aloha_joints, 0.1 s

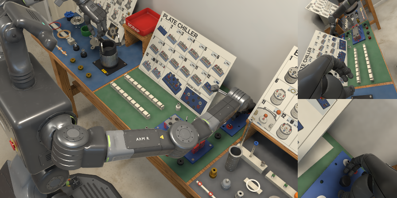R joints 76 24 -68 35 73 -48 -7, 725 -280 27, 0 0 -100, 97 22 0, 40, tips 15 19 124, 24 74 125, 6 74 125, -10 41 66, -21 39 59. L joints 93 73 -67 112 115 -77 -26, 402 265 264, 0 0 -100, -39 92 0, 14, tips 15 -32 124, 24 -61 126, 6 -61 125, -10 -40 66, -22 -40 59. Torso joints 252. Base. Camera -105 -747 1103, 41 53 -75, 79 -61 0
[1.631, 1.281, -1.174, 1.948, 2.004, -1.345, -0.460, 0.15, 0.015, -0.032, 0.124, 0.024, -0.061, 0.126, 0.006, -0.061, 0.125, -0.010, -0.040, 0.066, -0.022, -0.040, 0.059, 1.334, 0.427, -1.184, 0.603, 1.277, -0.836, -0.117, 0.42, 0.015, 0.019, 0.124, 0.024, 0.074, 0.125, 0.006, 0.074, 0.125, -0.010, 0.041, 0.066, -0.021, 0.039, 0.059, 0.252, 0.000, 0.000, 0.000]

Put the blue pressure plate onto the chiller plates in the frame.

[1.631, 1.281, -1.174, 1.948, 2.004, -1.345, -0.460, 0.15, 0.015, -0.032, 0.124, 0.024, -0.061, 0.125, 0.006, -0.061, 0.125, -0.010, -0.040, 0.066, -0.022, -0.040, 0.059, 1.326, 0.420, -1.180, 0.590, 1.277, -0.825, -0.126, 0.41, 0.015, 0.019, 0.124, 0.024, 0.074, 0.125, 0.006, 0.074, 0.125, -0.010, 0.041, 0.065, -0.021, 0.039, 0.059, 0.252, 0.000, 0.000, 0.000]
